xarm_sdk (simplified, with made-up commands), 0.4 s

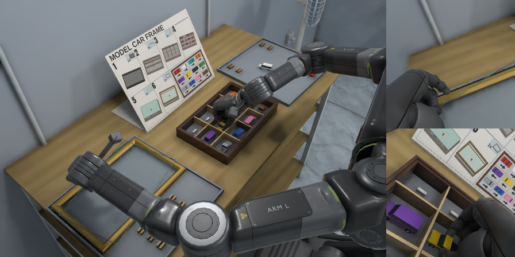R 496 -78 31, 2 0 -100, 99 -13 2, 7, tips 15 32 124, 15 64 125, 7 45 63, -10 43 56, -22 42 51. L 670 353 95, -2 -31 -95, -100 5 0, 55, tips 15 1 124, 15 -94 125, 6 -44 74, -10 -40 66, -22 -39 60. Base. Camera 129 701 868, 38 -60 -71, -85 -52 -1
right.set_servo_cartesian([495.9, -78.4, 31.0, 178.7, -0.1, 82.3])
right.set_gripper_position(65)
right.move_thumb(14.7, 31.9, 124.0)
right.move_index(15.2, 63.8, 125.1)
right.move_middle(6.9, 44.6, 63.0)
right.move_ring(-10.0, 43.0, 55.7)
right.move_little(-22.0, 42.1, 50.7)
left.set_servo_cartesian([670.4, 353.3, 95.2, 179.9, -18.2, -93.1])
left.set_gripper_position(487)
left.move_thumb(15.2, 0.8, 124.5)
left.move_index(15.2, -94.5, 125.4)
left.move_middle(6.1, -43.7, 74.1)
left.move_ring(-9.9, -40.2, 66.1)
left.move_little(-21.7, -39.1, 59.8)
base.move(0.0, 0.0, 0.0)

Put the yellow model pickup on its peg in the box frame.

right.set_servo_cartesian([496.9, -80.2, 52.3, 178.8, -0.1, 82.6])
right.set_gripper_position(132)
right.move_thumb(14.7, 27.3, 123.9)
right.move_index(15.3, 68.4, 125.1)
right.move_middle(6.9, 44.6, 62.9)
right.move_ring(-10.3, 42.4, 56.0)
right.move_little(-21.5, 41.7, 51.0)
left.set_servo_cartesian([670.6, 353.2, 95.3, 179.9, -18.1, -93.0])
left.set_gripper_position(485)
left.move_thumb(15.2, 1.0, 124.6)
left.move_index(15.2, -94.6, 125.7)
left.move_middle(6.1, -43.3, 73.3)
left.move_ring(-9.9, -40.2, 66.2)
left.move_little(-21.5, -39.1, 59.8)
base.move(0.0, 0.1, 0.0)
